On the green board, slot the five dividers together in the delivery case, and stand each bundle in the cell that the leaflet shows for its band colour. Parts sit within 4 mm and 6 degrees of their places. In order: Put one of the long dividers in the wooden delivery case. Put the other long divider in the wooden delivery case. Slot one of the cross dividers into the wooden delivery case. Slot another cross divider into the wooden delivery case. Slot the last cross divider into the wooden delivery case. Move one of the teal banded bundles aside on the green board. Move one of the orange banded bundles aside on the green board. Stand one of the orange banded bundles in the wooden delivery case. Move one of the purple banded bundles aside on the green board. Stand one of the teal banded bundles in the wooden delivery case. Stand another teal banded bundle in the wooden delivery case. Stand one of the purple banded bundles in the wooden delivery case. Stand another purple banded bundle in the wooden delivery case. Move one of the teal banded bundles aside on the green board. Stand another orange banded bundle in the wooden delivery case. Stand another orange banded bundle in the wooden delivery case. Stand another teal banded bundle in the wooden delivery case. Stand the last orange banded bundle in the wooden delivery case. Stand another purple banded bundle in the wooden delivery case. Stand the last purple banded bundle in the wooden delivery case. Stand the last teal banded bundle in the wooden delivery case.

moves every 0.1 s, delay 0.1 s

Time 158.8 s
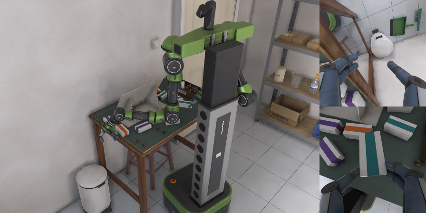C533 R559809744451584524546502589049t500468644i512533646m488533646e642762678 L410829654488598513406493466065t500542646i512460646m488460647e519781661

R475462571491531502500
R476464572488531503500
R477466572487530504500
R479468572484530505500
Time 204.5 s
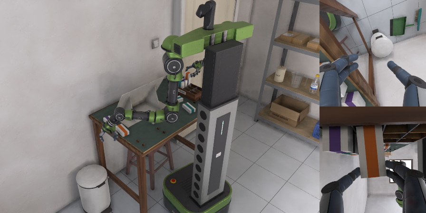C533 R563796832432534435571507430049t500468644i512533647m488533647e612768771 L410829654488598513406493466065t500542646i512460646m488460647e519781661

R500527500
R500524499
R500520499
R500516499
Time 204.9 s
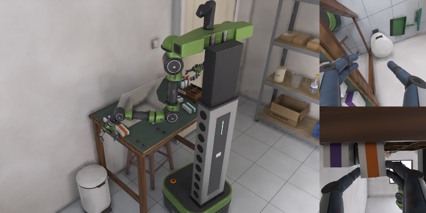C533 R563804833432534435571507430049t500468644i512533647m488533647e612767772 L410829654488598513406493466065t500542646i512460646m488460647e519781661

R500514499t500520495i500481496m500481496
R501509499t500507499i500494499m500494499
Rt500499500i500501500m500501500
R502501498t500498500i500502500m500502500
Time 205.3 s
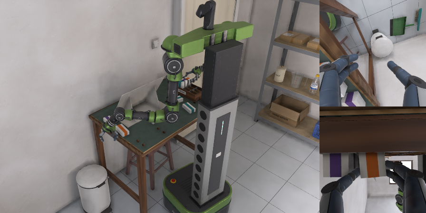C533 R563807833432534435571507430051t500466645i512534647m488534647e612767773 L410829654488598513406493466065t500542646i512460646m488460647e519781661

Rt500498500i500503500m500503500
hold
hold
hold
R501493499500499501500 L507484503494500500500t500502500i500498500m500498500
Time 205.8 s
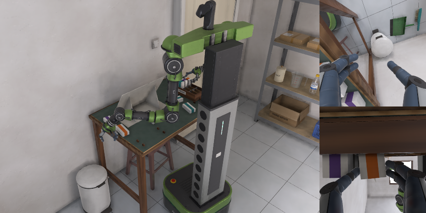C533 R564808832432534435571507430056t500464645i512537647m488537647e612767773 L410829654488598513406493466065t500542646i512460646m488460647e519781661

R501487500 L515470509487500500500
R502481502 L528462518480499498500m500498500
R502479503 L539463526477499497500
R503476504 L547469531476499497500
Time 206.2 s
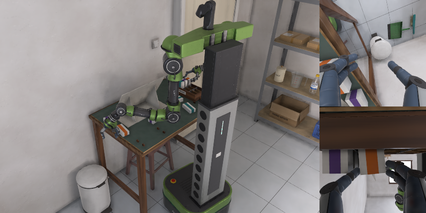C533 R564804833433534434572508431056t500464645i512537647m488537647e612767773 L416821658489599498406489467068t500544646i512458646m488458647e525781660

R505473505 L551474533478500498500
R516474504502503500500t500499500 L552479535480503499500
R531478501504507499500 L552483535482505500500
R550486495507512499500 L551486536484508501500
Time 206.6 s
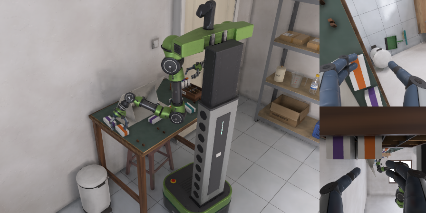C533 R567796835432535436571508430056t500464645i512537647m488537647e614768772 L432812668490596473406483472069t500544646i512458646m488458647e533780655

R563492488508516498500t500499501 L550488535486510501500
R571498483510519498500 L549490535489512502500
R572501479510521498500 L547492535490514502500
R565502478510520498500 L546494534492516502500
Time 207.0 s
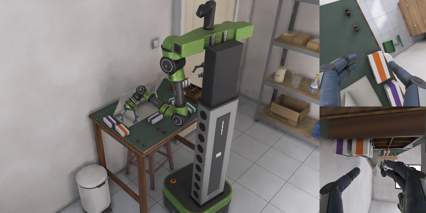C533 R584794833424541450559513421057t500463645i512537647m488537647e619772762 L446808679485591461404477484069t500544646i512458646m488458647e535779647

R554502479509518498500 L545495535493518502500
R535501485506513499500 L545495535494519502500
L545496536495520502500
L546496536496521502500
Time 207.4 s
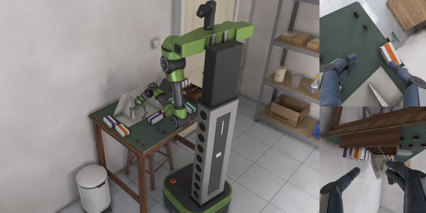C533 R603795827416547473540521411057t500462646i512537647m488537647e621777747 L462805692472586457404472508069t500544646i512458646m488458647e530777637

L548497538497521502500
L550497541499521501500
L553497544500521500500
L556498549500520498500
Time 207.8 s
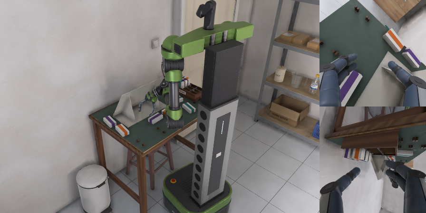C533 R604795826415547474539522411057t500462646i512537647m488537647e621777747 L478804705459583462410470531069t500544646i512458646m488458647e520777636

L559498552500519497500
L560500556500516495500
L561502558499513494500
L561504560496510493500
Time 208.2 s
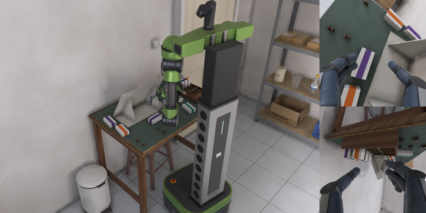C533 R604795826415547474539522411057t500462646i512537647m488537647e621777747 L496803722454584471417472549069t500544646i512458646m488458647e517780650

L560507561493508493500
L556512560488507493500
L551516556484505494500
L541521546481503496500
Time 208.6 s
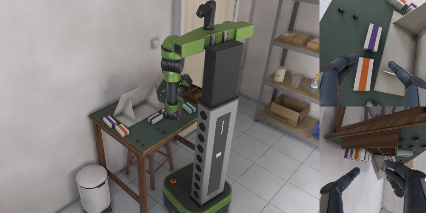C533 R604795827415547474539522411057t500462646i512537647m488537647e621777747 L515806742457584467421482558069t500544646i512458646m488458647e525780674

L530524535480502499500
L518523521481501501500
L510520511484500501500
L504513504489500501500
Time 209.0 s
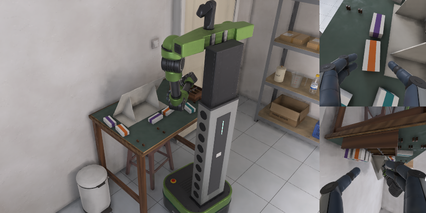C533 R604795827415547474539522411057t500462646i512537647m488537647e621777747 L525814753456575450422496562069t500544646i512458646m488458647e531775691

hold
hold
hold
hold
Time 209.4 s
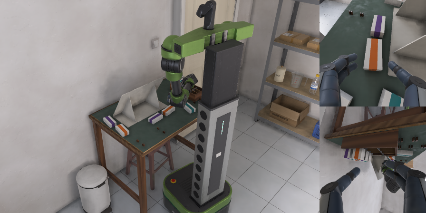C533 R604795826415547474539522411057t500462646i512537647m488537647e621777747 L525816754456571445422500562069t500544646i512458646m488458647e532774693

hold
hold
L499500499
L498501499
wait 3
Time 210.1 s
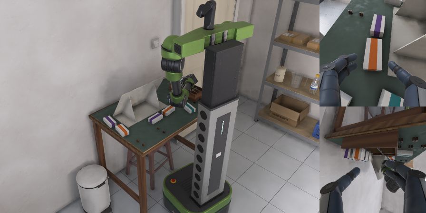C533 R604795826415547474539522411057t500462646i512537647m488537647e621777747 L525817754456571445422500562069t500544646i512458646m488458647e532774693

L498508497
L497516496
L496524496
L497526497
L499524498
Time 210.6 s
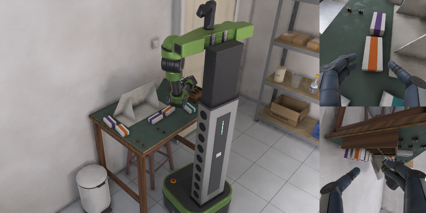C533 R604795826415547474539522411057t500462646i512537647m488537647e621777747 L524822753456570444422500562069t500544646i512458646m488458647e532774692

L500519499t500496500i500504500m500504500
L500512499t500495500i500505500m500505500
Li500505500m500505500
Lt500495500i500505500m500505500
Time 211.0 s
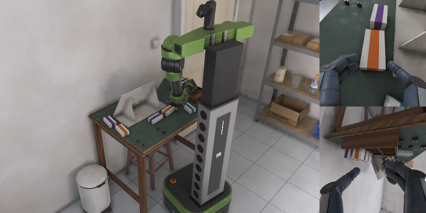C533 R604795826415547474539522411057t500462646i512537647m488537647e621777747 L524828753456570444422500562062t500540646i512461646m488461647e532774693

Lt500495500i500505500m500505500
Lt500495500i500505500m500505500
Lt500495500i500505500m500505500
Lt500500499i500500501m500501500
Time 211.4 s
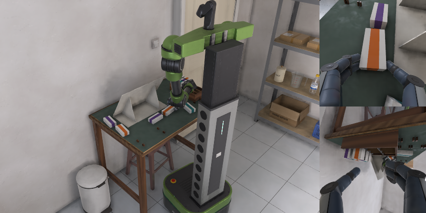C533 R604795826415547474539522411057t500462646i512537647m488537647e621777747 L524828753456571445422500562052t500536646i512466646m488466647e532774693

Lt500489498i500507499m500508499
Lt500479494i500516496m500516496
Lt500471491i500523494m500523494
hold
Lt500472491i500523494m500524494
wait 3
L500498499
L500490499
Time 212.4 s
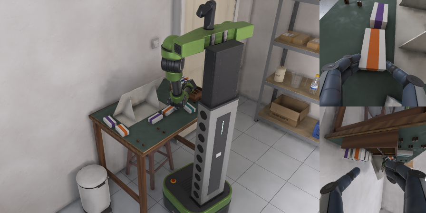C533 R604795826415547474539522411057t500462646i512537647m488537647e621777747 L524828753456571445422500562049t500533645i512467646m488467647e532774693

L500481499501500500500
L501474500503499498500
L503470502505499496500
L509464508511499491500
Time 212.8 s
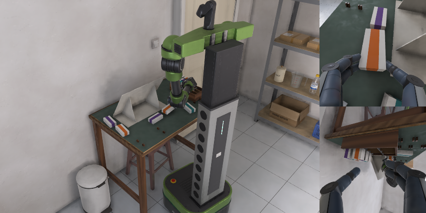C533 R604795826415547474539522411057t500462646i512537647m488537647e621777747 L524821753458573446421500562049t500533645i512467646m488467647e531775692

L517460514517500486500
L525457524523500481500
L532456531526500478500
L536458538527500476500
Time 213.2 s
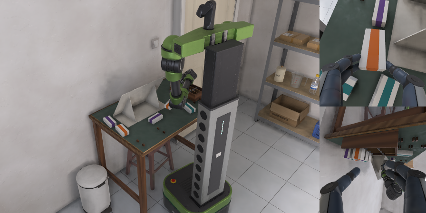C533 R604795826415547474539522411057t500462646i512537647m488537647e621777747 L532809761473590465421501562049t500533645i512467646m488467647e531775690

L538460542528500475500
R500499499 L539463546528501475500
L539465548528502475500
L540468551527503475500
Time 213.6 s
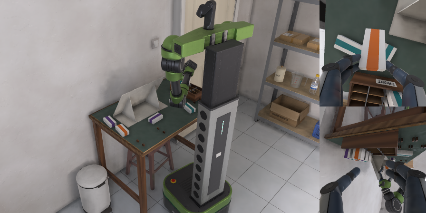C533 R604795827415547474539522411057t500462646i512537647m488537647e621777747 L545797776500600495423503563049t500533645i512467646m488467647e532774693

L540470553527504476500
L540473555526504477500
L539476557527505478500
L538481558527505479500
